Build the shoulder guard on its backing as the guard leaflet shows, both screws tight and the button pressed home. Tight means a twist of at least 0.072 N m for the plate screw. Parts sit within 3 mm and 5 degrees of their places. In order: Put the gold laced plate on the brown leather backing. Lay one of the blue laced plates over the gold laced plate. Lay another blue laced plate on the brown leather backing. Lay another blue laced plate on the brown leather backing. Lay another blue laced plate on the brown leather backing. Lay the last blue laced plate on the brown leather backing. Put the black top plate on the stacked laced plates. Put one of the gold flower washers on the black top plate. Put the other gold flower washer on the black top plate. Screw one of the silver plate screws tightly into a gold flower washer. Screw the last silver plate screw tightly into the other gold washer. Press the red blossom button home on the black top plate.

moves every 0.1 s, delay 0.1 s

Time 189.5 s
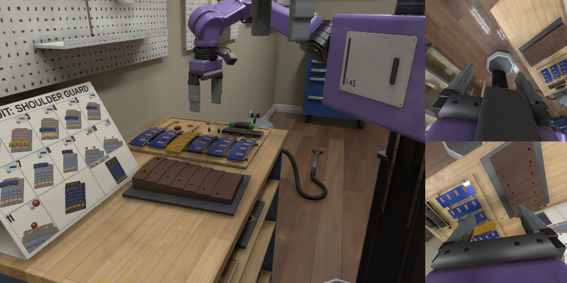C522 R497567484501600500442500419094e536499557 L526512379500600499464500593094e610456381

R490513523500520500500
R490512523500520500500
R490512523500520500500
R490512523501520501500
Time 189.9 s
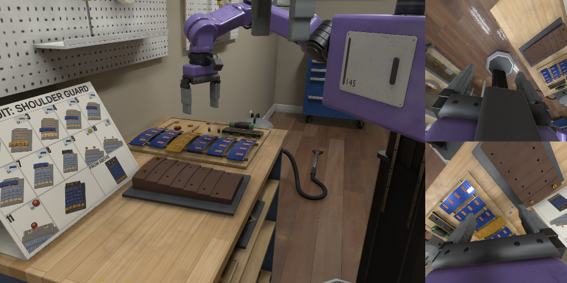C522 R493571492501600499424500436094e538503562 L526512379500600499464500593094e610456381

R490512523501520500500
R490512523501519500500
R491511522500518500500
R492510520500516501500
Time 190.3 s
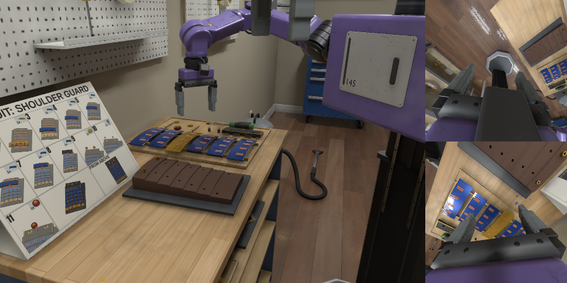C522 R490576501501600499410501456094e541507565 L526512379500600499464500593094e610456381

R494507516500513501500
R496505511500509500500
R498503506
hold
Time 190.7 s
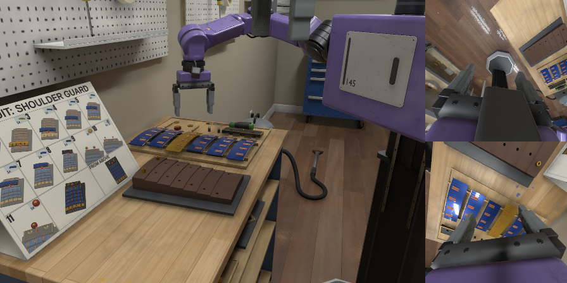C522 R488578506500600499405500470094e543511568 L526512380500600499464500593094e610456381

hold
hold
R499502505500504500500
R498505511500508500500
R497510518500513500500
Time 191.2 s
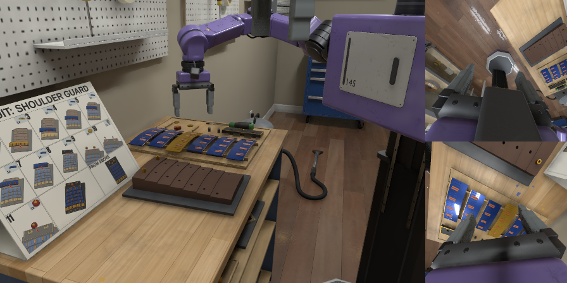C522 R487579507500600499404500472094e543511568 L526512379500600499464500593094e610456381

R496513524501516500500
R496515527501518500500
R495515528501519500500
R494516528500519500500
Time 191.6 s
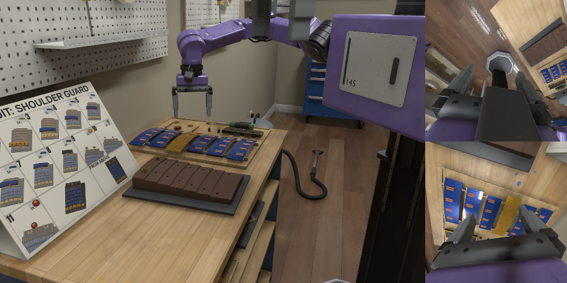C522 R486583514500600499401500489094e546515571 L526512379500600499464500593094e610456381

R493516529500519500500
R494516529500519500500
R495515528501519500500
R496514525501518500500
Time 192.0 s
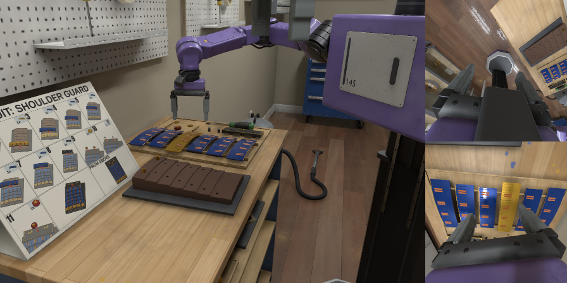C522 R484589525501600499401501513094e550521574 L526512379500600499464500593094e610456381

R496513522501516501500
R497510517500512501500
R497507512500509500500
hold
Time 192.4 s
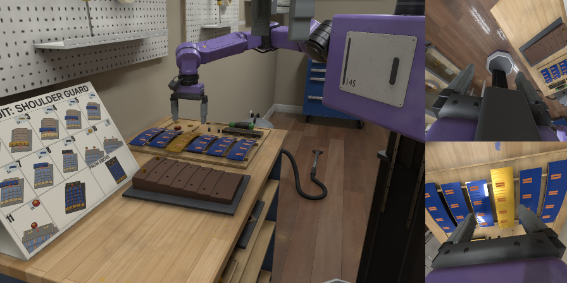C522 R482593533500600499406500533094e553525576 L526512379500600499464500593094e610456381

R500501502
hold
R500500500
hold
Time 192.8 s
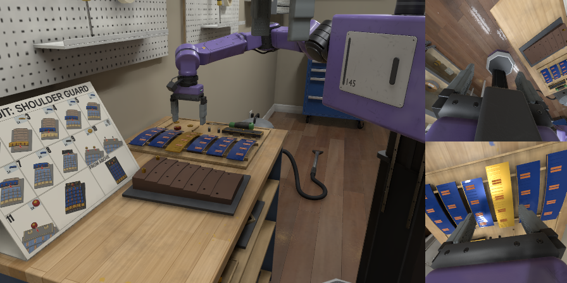C522 R482594534500600499407501537094e553525576 L526512379500600499464500593094e610456381

hold
hold
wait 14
R499504501500500500468
R497510503
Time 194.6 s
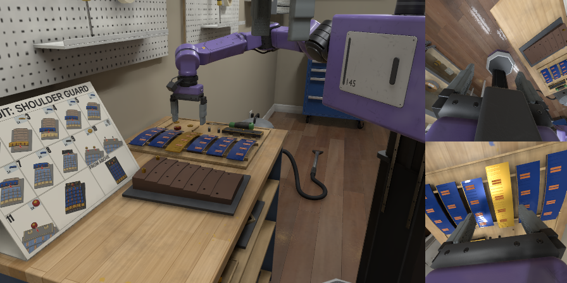C522 R482594534500600499407501537094e553525576 L526512379500600499464500593094e610456381

R494517505
R492523506500500501500
R491525506500499501500
R493526505
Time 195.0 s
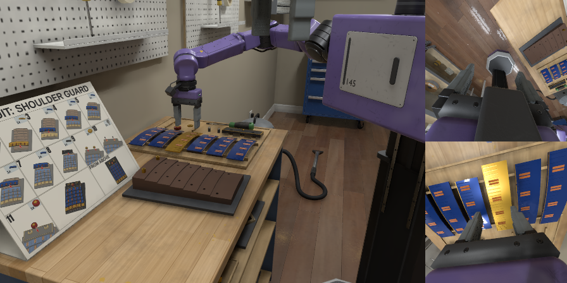C522 R480599536500600500407500537062e551523575 L526512379500600499464500593094e610456381

R494520504
R496514503
hold
hold
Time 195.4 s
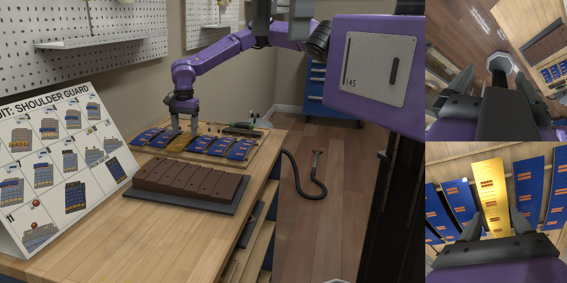C522 R478607537500600500407500536062e547520572 L526512379500600499464500593094e610456381

R500500500
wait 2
R501501500
R501503500
R501505500
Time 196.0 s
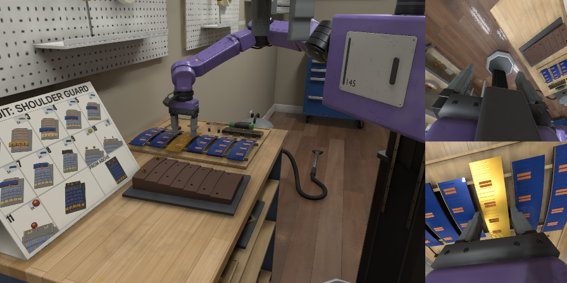C522 R477608538500600499407500536062e547520572 L526512379500600499464500593094e610456381

R501506499
R501506499499500500500
R501506499
R501505500
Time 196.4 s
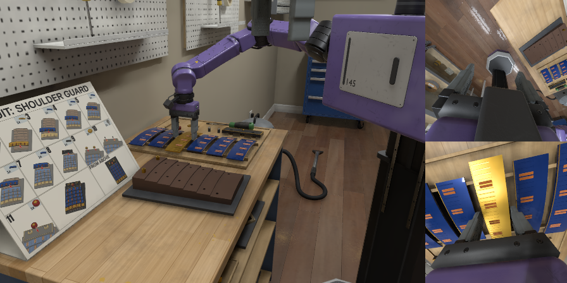C522 R478610537500600499407500536062e546520572 L526512379500600499464500593094e610456381

hold
hold
hold
R500500500500500500482
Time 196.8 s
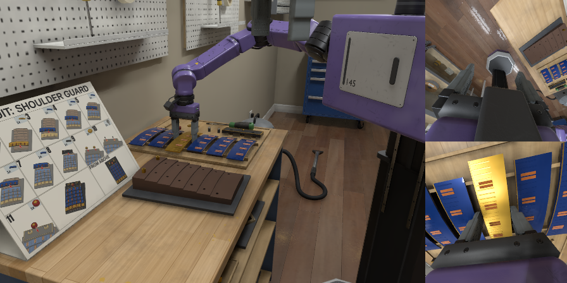C522 R478611538500600499407500536062e546520572 L526512379500600499464500593094e610456381

hold
hold
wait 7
R500491500
R500481500
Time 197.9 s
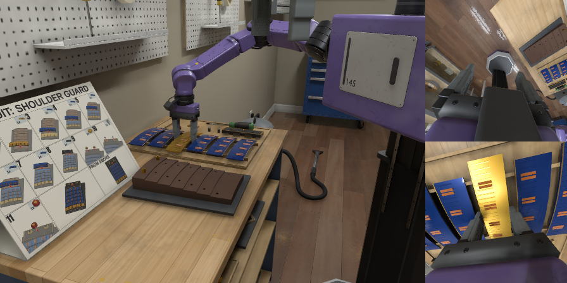C522 R478611538500600499407500536056e546520572 L526512379500600499464500593094e610456381

R500470498
R501466494 L501500500
R504468485501499499500
R507474476
